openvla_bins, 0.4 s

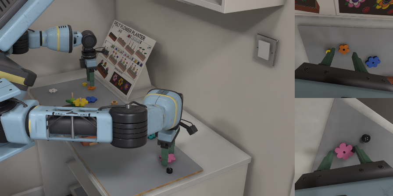R 71 201 1322, -2 90 44, -33 41 -85, 68. L -271 -81 1827, -1 90 44, 34 42 -84, 54. Base. Camera 784, 1 -90 -44

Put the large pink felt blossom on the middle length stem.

128 128 128 128 128 128 145 128 128 128 128 128 128 125 128 128 128
